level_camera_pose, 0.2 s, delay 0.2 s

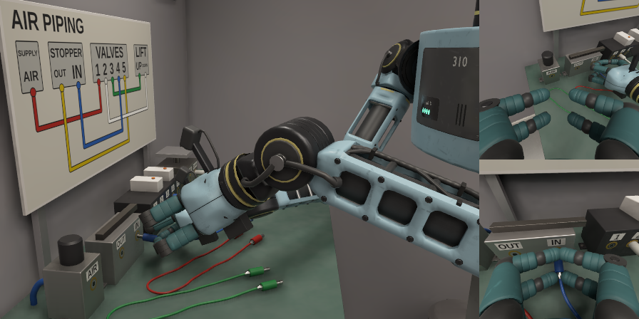R -168 328 726, -88 41 23, 25 0 97, 0, tips 19 -4 110, 19 6 110, -19 10 111, -19 -9 109. L -97 229 515, -70 57 43, 52 -1 86, 22, tips 19 19 109, 19 -19 109, -19 -19 109, -19 19 109. Base. Camera 380, 0 25 97, 100 0 0
R458582432412541523525500597000t500500500i500500500m500500500r500500500 L476557379430557543552499586022t500500500i500500500m500500500r500500500 B500500500

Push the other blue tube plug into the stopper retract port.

R457582432t500511491i500484486m500484486r500515488 L476557379430558543552500586022r500501500
